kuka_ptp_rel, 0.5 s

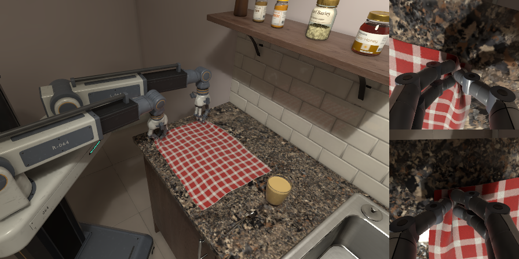R joints -57 86 132 13 -78 9, 328 350 19, -9 24 -97, 70 70 11, 0, tips 0 -11 146, 12 4 147, -12 5 146. L joints 41 87 173 6 -88 -166, 511 534 18, 6 -10 -99, 57 82 -5, 0, tips 0 8 146, 12 -6 147, -12 -5 148. Torso joints 692. Camera 646 -485 744, -14 78 -61, 98 19 2

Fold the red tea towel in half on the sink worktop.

R: PTP_REL {A1 0.07, A2 1.10, A3 -1.8, A4 -0.05, A5 -1.03, A6 0.16}
R: SET_thumb({thumb_x 0.0, thumb_y 7.3, thumb_z -1.9})
R: SET_index({index_x 0.0, index_y -5.5, index_z -1.6})
R: SET_middle({middle_x 0.0, middle_y -2.6, middle_z -1.4})
L: PTP_REL {A1 -0.11, A2 1.20, A3 -2.5, A4 0.00, A5 -1.12, A6 0.23}
L: SET_thumb({thumb_x 0.0, thumb_y -31.1, thumb_z -23.6})
L: SET_index({index_x 0.0, index_y 24.4, index_z -15.8})
L: SET_middle({middle_x 0.0, middle_y 25.6, middle_z -16.6})
